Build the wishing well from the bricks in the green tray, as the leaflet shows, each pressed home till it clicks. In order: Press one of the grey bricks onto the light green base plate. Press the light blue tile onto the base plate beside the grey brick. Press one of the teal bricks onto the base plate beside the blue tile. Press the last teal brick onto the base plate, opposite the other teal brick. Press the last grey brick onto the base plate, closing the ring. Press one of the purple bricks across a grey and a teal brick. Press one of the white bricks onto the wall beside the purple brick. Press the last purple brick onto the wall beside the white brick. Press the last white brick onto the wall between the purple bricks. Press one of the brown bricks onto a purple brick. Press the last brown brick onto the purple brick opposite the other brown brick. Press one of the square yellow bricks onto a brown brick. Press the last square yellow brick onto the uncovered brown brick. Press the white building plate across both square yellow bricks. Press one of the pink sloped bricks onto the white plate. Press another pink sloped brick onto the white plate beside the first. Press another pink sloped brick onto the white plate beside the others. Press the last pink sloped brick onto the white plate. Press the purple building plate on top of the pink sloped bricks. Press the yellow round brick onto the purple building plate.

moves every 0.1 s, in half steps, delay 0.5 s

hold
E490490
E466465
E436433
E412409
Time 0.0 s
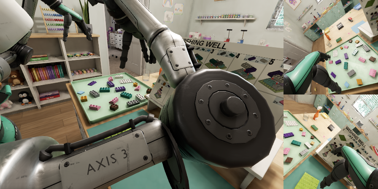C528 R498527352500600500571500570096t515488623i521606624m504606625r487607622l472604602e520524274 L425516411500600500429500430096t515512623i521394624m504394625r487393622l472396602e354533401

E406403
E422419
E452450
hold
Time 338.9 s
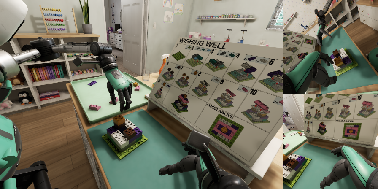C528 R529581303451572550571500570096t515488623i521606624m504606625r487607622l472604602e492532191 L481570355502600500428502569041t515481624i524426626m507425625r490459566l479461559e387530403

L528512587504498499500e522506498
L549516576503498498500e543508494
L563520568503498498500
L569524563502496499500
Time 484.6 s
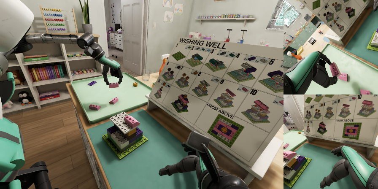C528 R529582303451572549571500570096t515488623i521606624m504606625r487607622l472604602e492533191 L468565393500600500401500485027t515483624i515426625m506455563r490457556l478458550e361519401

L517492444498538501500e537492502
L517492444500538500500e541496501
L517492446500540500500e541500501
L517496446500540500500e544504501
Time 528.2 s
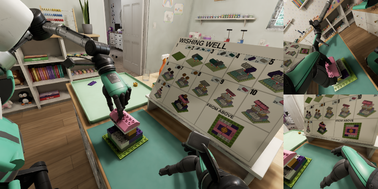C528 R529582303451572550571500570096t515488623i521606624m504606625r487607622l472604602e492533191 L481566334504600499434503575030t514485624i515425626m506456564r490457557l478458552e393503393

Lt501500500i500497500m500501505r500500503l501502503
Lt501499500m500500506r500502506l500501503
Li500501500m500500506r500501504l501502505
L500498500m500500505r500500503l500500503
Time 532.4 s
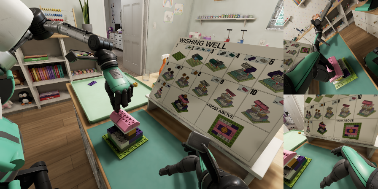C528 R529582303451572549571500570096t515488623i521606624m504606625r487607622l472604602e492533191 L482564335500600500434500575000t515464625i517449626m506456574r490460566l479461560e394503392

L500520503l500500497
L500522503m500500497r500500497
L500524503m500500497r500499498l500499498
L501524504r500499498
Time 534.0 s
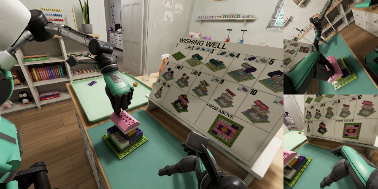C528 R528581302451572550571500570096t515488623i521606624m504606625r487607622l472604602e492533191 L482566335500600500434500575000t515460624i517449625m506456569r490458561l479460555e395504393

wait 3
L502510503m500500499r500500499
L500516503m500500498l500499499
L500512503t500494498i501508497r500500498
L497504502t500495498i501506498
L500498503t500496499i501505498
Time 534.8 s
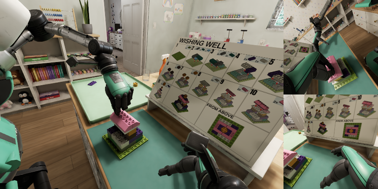C528 R528581302451572550571500570096t515488623i521606624m504606625r487607622l472604602e492533191 L482567335501600500433500575000t515460624i517450625m506456569r490458561l479460555e395504393

L500492503i501505499m500500501r500500501l501501501
L500486503t501497500m500500502r500500502
L500482500t500497499i500503499m500500503r500501502l500501502
Lr500501502l500500502
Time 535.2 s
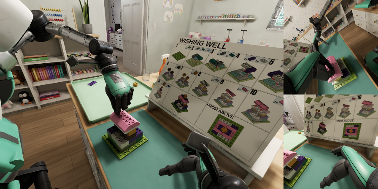C528 R528581303451572550571500570096t515488623i521606624m504606625r487607622l472604602e492533191 L482566335500600500434500575000t515460624i517449625m506456567r490458560l478459554e395504393

L500496500t500497499i500502499m500500502
L500500500r500500502
Lt500498500m500500501l500500501
Lm500500501
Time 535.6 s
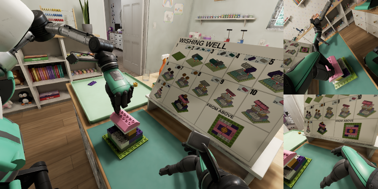C528 R529581303451572550571500570096t515488623i521606624m504606625r487607622l472604602e492533191 L482564335500600500434500575000t515461625i517449625m506456569r490459561l479460555e394504393

hold
L500502500
Lm500500501
L500502500r500500501
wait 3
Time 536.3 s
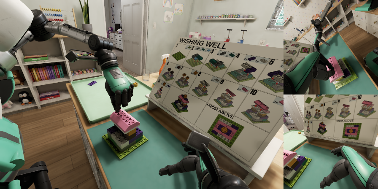C528 R529581303451572550571500570096t515488623i521606624m504606625r487607622l472604602e492533191 L482563335500600500434500575000t515461625i517449625m506456571r490459563l479460557e394504393

Lt500499500i500499501
Lt500510502i499486503
Lt500524503i497466503m500500501l500501501
Lt501535501i498454499m500500502r500500501
Lt501539497i500465497r500500502l500500501
Lt500530496l500500502
Lt500519496i501490497
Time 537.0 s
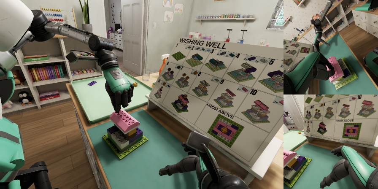C528 R529581303451572550571500570096t515488623i521606624m504606625r487607622l472604602e492533191 L482564335500600500434500575000t515461625i517448626m506456572r490459564l479460557e394504393

hold
hold
L495498507500498500500t500493501i500507501e492494499
L490498516500496500500t500487501i500513501e481494502
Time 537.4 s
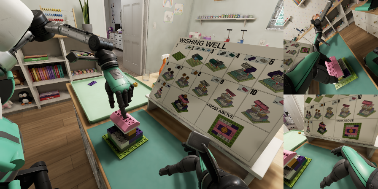C528 R529581303451572550571500570096t515488623i521606624m504606625r487607622l472604602e492533191 L482564335500600500434500575055t515499626i515402626m506456574r490459565l478461558e394504393

L481496530500494500500t500485500i500516496e468498507
L473496544500492500500t500488495i500513491
L464498564500490500500t500488488i501513483
L455502579501490502500t501488484i501511487
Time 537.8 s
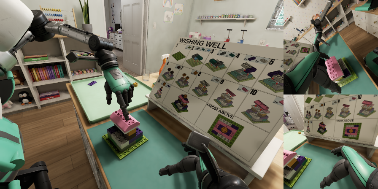C528 R529582303451572549571500570096t515488623i521606624m504606625r487607622l472604602e492533191 L482564335500600500434500575071t515512623i515395624m506456574r490459566l478461560e394504393

L453506585501490502500t501490487i500504493e427522517
L453508585501490502500t500495493i500503498e427522511
L454508584500490500500t499499498i500501499e429528510
L453508585500490500500t500495499i501507498m500500498r500500498l501500498e434532506
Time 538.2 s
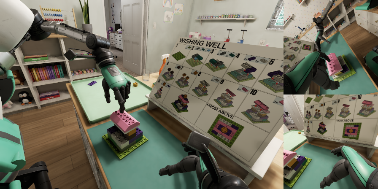C528 R529581303451572550571500570096t515488623i521606624m504606625r487607622l472604602e492533191 L478563343500600500430500571043t516494622i515415619m506456574r490459566l478461560e384505396

L453506585501490502500t500499500i500501500m500500501r500501500l501500500e437530501
L453508583501490502500m500500501e443532499
L456504583501490502500t500501500l500500501e446530496
L454502584501490502500e452524494
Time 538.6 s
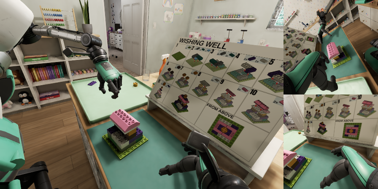C528 R529582303451572550571500570096t515488623i521606624m504606625r487607622l472604602e492533191 L468564361500600500424500565028t516483607i516423608m506456574r490459566l478461560e368511399

L453504583501490502500e457526493
L453504583500490500500e461524492
L453512583501490502500e467526493
L454516584501490502500e471522492
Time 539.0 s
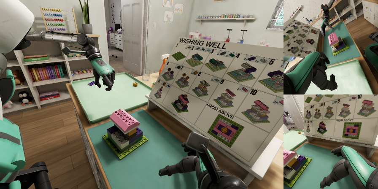C528 R529582303451572550571500570096t515488623i521606624m504606625r487607622l472604602e491534191 L458566380500600500420500559025t516481607i516426608m506456574r491460566l479461560e355518399

L454524581501490502500e477522493
L456528580500488500500e479520493
L457528582500488500500
L456526580501488502500
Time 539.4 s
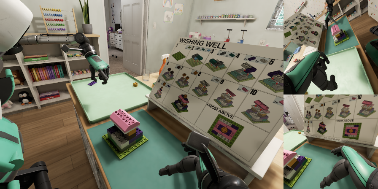C528 R529581303451572550571500570096t515488623i521606624m504606625r487607622l472604602e492533191 L447567397500600499415501553026t516481607i516425608m506456574r491460566l479461560e346524397

L455526579501488502500
L455526579501488502500
L456528580501488502500
L457528582502488499500
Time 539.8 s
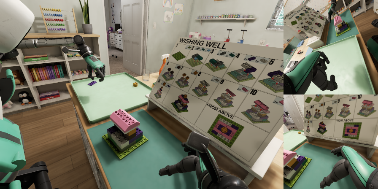C528 R529582303451572549571501570096t515488623i521606624m504606625r487607622l472604602e492534191 L439572413500600500412500547026t516481607i516425608m506456574r491460566l479461560e342527396

L457528582502490499500
L458528579501490502500
L463530570501492502500
L472530555
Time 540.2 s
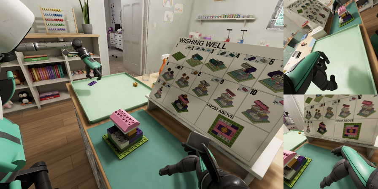C528 R529581303451572550571500570096t515488623i521606624m504606625r487607622l472604602e491534191 L428578433499600499407500538026t516481607i516425608m506456574r491460566l479461560e341531396

L481530538503496500500
L489526521
L493520511
L497514502500500500500
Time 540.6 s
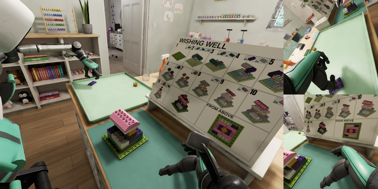C528 R529581303451572550571500570096t515488623i521606624m504606625r487607622l472604602e491534191 L419585450500600499405500530026t516481607i516425608m506456574r491460566l479461560e344532398

hold
hold
hold
hold
